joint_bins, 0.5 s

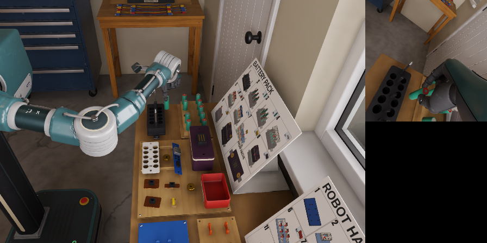R joints 82 15 -79 77 96 -62 -27, 566 135 127, 1 0 -100, 11 99 0, 5, tips 15 33 124, 16 60 125, 7 45 63, -10 43 56, -22 42 51. Torso joints 602. Camera 563 -749 758, 6 75 -65, 100 -6 2

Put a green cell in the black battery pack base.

121 132 124 138 136 127 106 0 128 122 130 127 134 130 128 128 127 128 128 128 128 128 128 129
